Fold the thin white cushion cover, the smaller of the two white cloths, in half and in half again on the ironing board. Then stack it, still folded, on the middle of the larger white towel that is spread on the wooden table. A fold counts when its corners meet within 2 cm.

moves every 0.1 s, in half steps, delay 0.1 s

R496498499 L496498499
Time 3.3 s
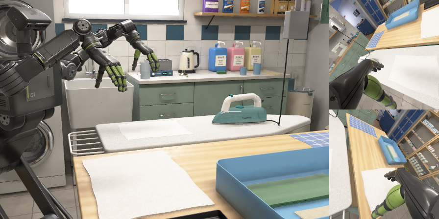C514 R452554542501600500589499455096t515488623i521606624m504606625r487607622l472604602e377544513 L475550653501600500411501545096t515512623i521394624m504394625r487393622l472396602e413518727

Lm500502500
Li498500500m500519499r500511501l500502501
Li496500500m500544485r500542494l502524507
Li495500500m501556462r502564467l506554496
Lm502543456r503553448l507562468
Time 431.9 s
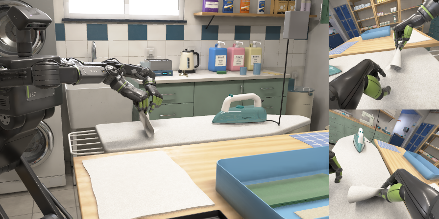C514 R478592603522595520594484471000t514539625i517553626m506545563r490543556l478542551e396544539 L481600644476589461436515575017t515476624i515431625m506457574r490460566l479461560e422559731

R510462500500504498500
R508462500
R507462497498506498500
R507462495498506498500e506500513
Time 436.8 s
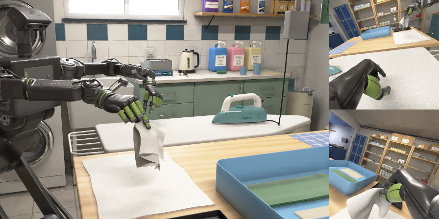C514 R488571475562573472539440430000t514539625i517553626m506545563r490543556l478542551e370549507 L481600644476589461436515575017t515476624i515431625m506457574r490460566l479461560e422559731

R502508435493510495500
R501506443495508495500
R499504451497508495500
R498504459497506495500
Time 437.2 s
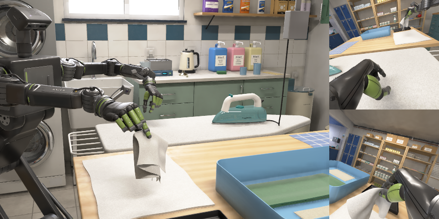C514 R489573461562570466532437430000t514539625i517553626m506545563r490543556l478542551e374553510 L481600644476589461436515575017t515476624i515431625m506457574r490460566l479461560e422559731

R500502467497504495500
R499500473496504497500
R497502481
R496500489498502500500
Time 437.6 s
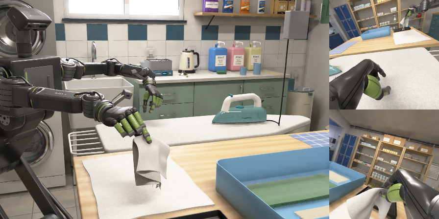C514 R489574454563568462529434430000t514539625i517553626m506545563r490543556l478542551e379555513 L481600644476589461436515575017t515476624i515431625m506457574r490460566l479461560e422559731

hold
R496496499500502498500
R496498501
R496498501
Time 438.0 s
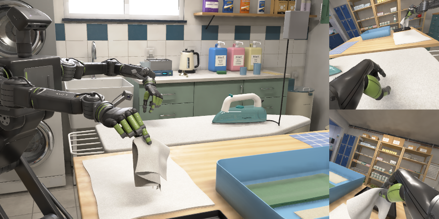C514 R489574453563568461528434430000t514539625i517553626m506545563r490543556l478542551e380556515 L481600644476589461436515575017t515476624i515431625m506457574r490460566l479461560e422559731

hold
hold
hold
hold
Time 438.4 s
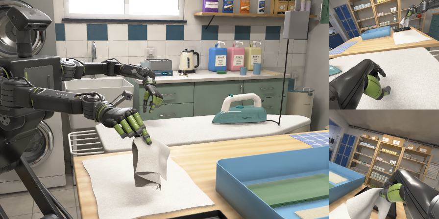C514 R489574453563568461528434430000t514539625i517553626m506545563r490543556l478542551e380556514 L481600644476589461436515575017t515476624i515431625m506457574r490460566l479461560e422559731

hold
hold
hold
hold
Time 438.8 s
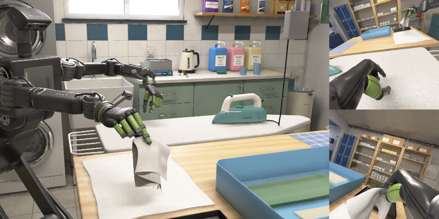C514 R489574453563568461528434430000t514539625i517553626m506545563r490543556l478542551e380556514 L481600644476589461436515575017t515476624i515431625m506457574r490460566l479461560e422559731

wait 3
R496510501
R495522503
R495534505
R492538509e496514497
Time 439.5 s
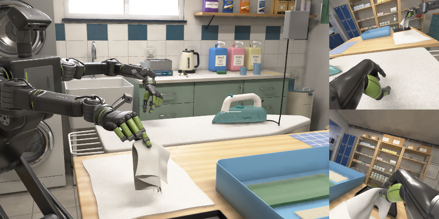C514 R489577454563568461528434430000t514539625i517553626m506545563r490543556l478542551e379557514 L481600644476589461436515575017t515476624i515431625m506457574r490460566l479461560e422559731

R489540516502500500500
R488534522504500503500
R486532530506500503500
R483526533506502503500
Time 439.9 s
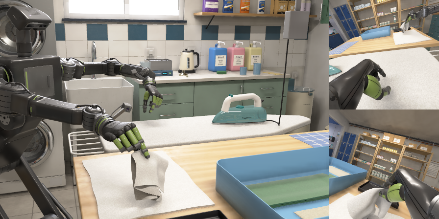C514 R488586458562569462529436429000t514539625i517553626m506545563r490543556l478542551e377560512 L481600644476589461436515575017t515476624i515431625m506457574r490460566l479461560e422559731

R483524537505502505500
R482524539
R482524539506500503500
R483522535507500505500
